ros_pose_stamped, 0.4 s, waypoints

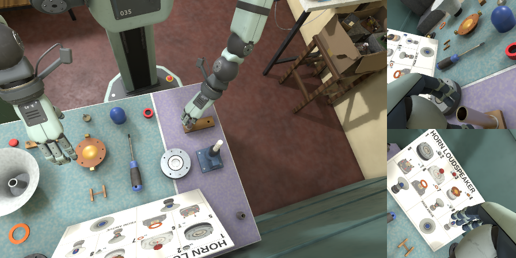R 483 -264 313, 0 0 -100, 100 0 0, 81, tips 13 -10 103, 18 89 104, 3 89 105, -11 90 102. L 456 57 111, 0 0 -100, -42 91 -1, 37, tips 13 -14 105, 20 -64 106, 6 -64 105, -9 -34 55. Base. Camera 713 -121 807, -28 22 -93, 38 92 10
right_pose: {position: {x: 0.4828, y: -0.2643, z: 0.3126}, orientation: {x: -0.707, y: -0.707, z: 0.001, w: 0.001}}
right_gripper: {position: 0.0806}
right_thumb: {thumb_x: 0.0125, thumb_y: -0.0103, thumb_z: 0.1033}
right_index: {index_x: 0.0178, index_y: 0.0890, index_z: 0.1043}
right_middle: {middle_x: 0.0033, middle_y: 0.0895, middle_z: 0.1053}
right_ring: {ring_x: -0.0106, ring_y: 0.0899, ring_z: 0.1022}
left_pose: {position: {x: 0.4563, y: 0.0573, z: 0.1108}, orientation: {x: -0.214, y: 0.977, z: -0.003, w: 0.000}}
left_gripper: {position: 0.0373}
left_thumb: {thumb_x: 0.0129, thumb_y: -0.0145, thumb_z: 0.1050}
left_index: {index_x: 0.0203, index_y: -0.0643, index_z: 0.1058}
left_middle: {middle_x: 0.0057, middle_y: -0.0644, middle_z: 0.1054}
left_ring: {ring_x: -0.0085, ring_y: -0.0340, ring_z: 0.0551}
base: {forward: 0.0000, left: 0.0000, turn_left: 0.000}

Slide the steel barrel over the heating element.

right_pose: {position: {x: 0.4828, y: -0.2642, z: 0.3127}, orientation: {x: -0.707, y: -0.707, z: 0.000, w: 0.000}}
left_pose: {position: {x: 0.4562, y: 0.0595, z: 0.0820}, orientation: {x: -0.214, y: 0.977, z: -0.003, w: 0.000}}
left_gripper: {position: 0.0354}
left_thumb: {thumb_x: 0.0130, thumb_y: -0.0159, thumb_z: 0.1050}
left_index: {index_x: 0.0203, index_y: -0.0629, index_z: 0.1058}
left_middle: {middle_x: 0.0057, middle_y: -0.0625, middle_z: 0.1053}
left_ring: {ring_x: -0.0086, ring_y: -0.0338, ring_z: 0.0549}
base: {forward: -0.0002, left: 0.0000, turn_left: 0.000}
